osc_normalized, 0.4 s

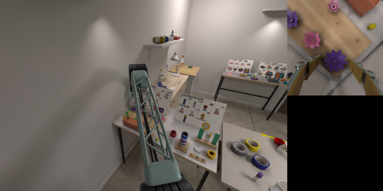R 704 -796 34, 2 0 -100, 81 59 2, 110. Base. Camera 26 133 884, 44 -74 -51, -86 -51 0

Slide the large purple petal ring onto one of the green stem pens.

[0.000, 0.000, 0.004, 0.003, 0.002, 0.000, 0.04, 0.000, 0.000, 0.000]
